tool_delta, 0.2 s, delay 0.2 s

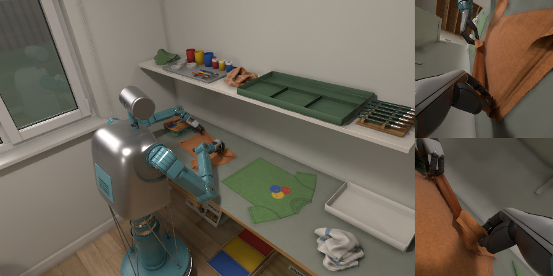R -10 1029 1500, 28 89 36, 54 -46 70, 0, tips 13 46 121, 22 57 125, 3 57 124. L -145 1040 1786, 39 88 26, -70 11 70, 0, tips 16 -45 122, 22 -56 126, 2 -49 123. Base. Camera 1875, -5 52 85, 100 9 0

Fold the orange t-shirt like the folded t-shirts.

R489531515504501500500t507530482i498474487m502488494 L497500503500500500500t504466479i497529485m502508495 B500500500
